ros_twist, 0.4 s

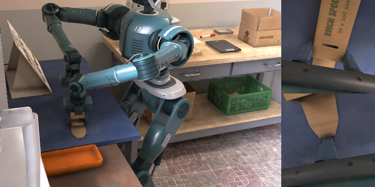R 342 -139 12, 0 0 -100, 91 -42 0, 0. L 443 73 26, -12 -25 -96, -91 42 0, 61. Base. Camera 1181 1336 888, -58 -68 -44, -78 63 6

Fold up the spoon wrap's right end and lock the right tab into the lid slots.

right_twist: {linear: {x: 0.004, y: 0.010, z: 0.046}, angular: {x: 0.38, y: -0.18, z: -0.01}}
right_gripper: {position: 0.000}
left_twist: {linear: {x: 0.000, y: 0.000, z: 0.000}, angular: {x: 0.00, y: 0.00, z: 0.00}}
left_gripper: {position: 0.053}
cmd_vel: {linear: {x: 0.000, y: 0.000}, angular: {z: 0.000}}
